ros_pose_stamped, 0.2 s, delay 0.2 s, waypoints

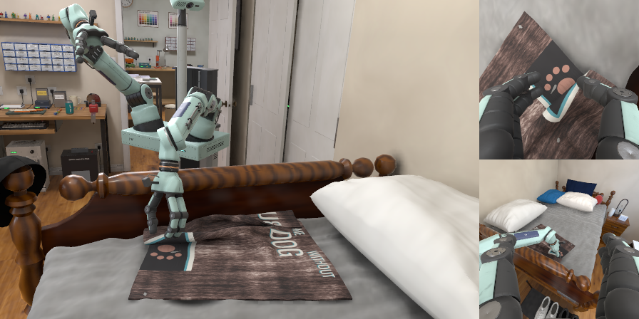R 710 242 1450, 30 87 -39, 94 -33 0, 152, tips 0 -92 177, 15 91 178, -15 91 178. L 838 561 961, 35 14 -93, -19 -96 -21, 65, tips 0 45 177, 15 -42 178, -15 -43 178. Camera 1598 1186 1526, -85 -42 -32, -46 89 5
right_pose: {position: {x: 0.7099, y: 0.2420, z: 1.4502}, orientation: {x: -0.680, y: -0.483, z: -0.450, w: 0.321}}
right_gripper: {position: 0.1523}
right_thumb: {thumb_x: 0.0000, thumb_y: -0.0922, thumb_z: 0.1768}
right_index: {index_x: 0.0152, index_y: 0.0908, index_z: 0.1781}
right_middle: {middle_x: -0.0152, middle_y: 0.0906, middle_z: 0.1784}
left_pose: {position: {x: 0.8384, y: 0.5610, z: 0.9609}, orientation: {x: -0.975, y: 0.111, z: -0.170, w: 0.090}}
left_gripper: {position: 0.0648}
left_thumb: {thumb_x: 0.0000, thumb_y: 0.0447, thumb_z: 0.1767}
left_index: {index_x: 0.0152, index_y: -0.0424, index_z: 0.1778}
left_middle: {middle_x: -0.0152, middle_y: -0.0429, middle_z: 0.1778}

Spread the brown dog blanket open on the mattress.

right_pose: {position: {x: 0.7100, y: 0.2420, z: 1.4497}, orientation: {x: -0.682, y: -0.478, z: -0.452, w: 0.319}}
right_thumb: {thumb_x: 0.0000, thumb_y: -0.0920, thumb_z: 0.1769}
right_index: {index_x: 0.0152, index_y: 0.0902, index_z: 0.1781}
right_middle: {middle_x: -0.0152, middle_y: 0.0905, middle_z: 0.1785}
left_pose: {position: {x: 0.8425, y: 0.5587, z: 0.9245}, orientation: {x: -0.972, y: 0.121, z: -0.177, w: 0.092}}
left_gripper: {position: 0.0659}
left_thumb: {thumb_x: 0.0000, thumb_y: 0.0446, thumb_z: 0.1765}
left_index: {index_x: 0.0152, index_y: -0.0430, index_z: 0.1779}
left_middle: {middle_x: -0.0152, middle_y: -0.0439, middle_z: 0.1786}
